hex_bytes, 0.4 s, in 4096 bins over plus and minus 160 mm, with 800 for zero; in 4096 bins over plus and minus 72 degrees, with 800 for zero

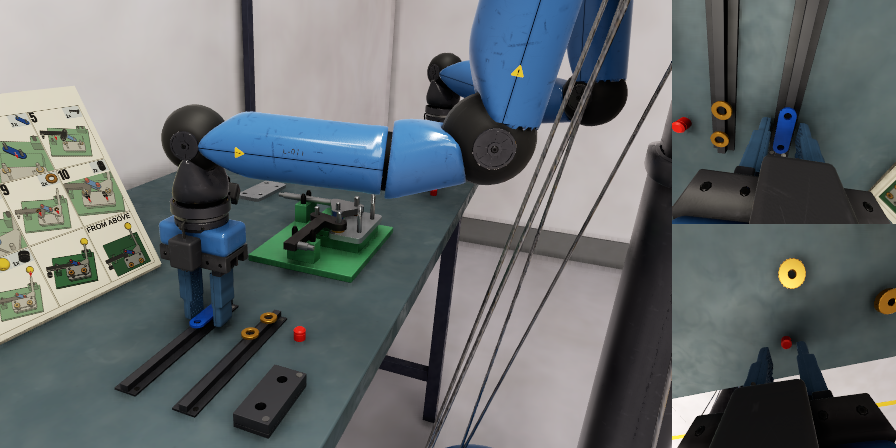R 231 330 1135, 0 100 0, 43 0 90, 32. L -155 359 587, 0 100 0, -93 0 38, 33. Base. Camera 379, 1 37 93, 100 -3 0

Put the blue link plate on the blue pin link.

800800800800800800A828008027FC800800800BE6800800800
